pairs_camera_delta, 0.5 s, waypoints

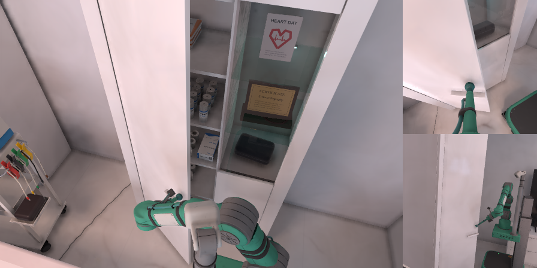R -98 286 1296, 30 -1 95, 82 51 -25, 40. Camera 1995, 3 -68 -73

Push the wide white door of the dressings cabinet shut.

position x=+82 y=-68 z=+59 rotation rx=+3.9 ry=+4.3 rz=-1.2
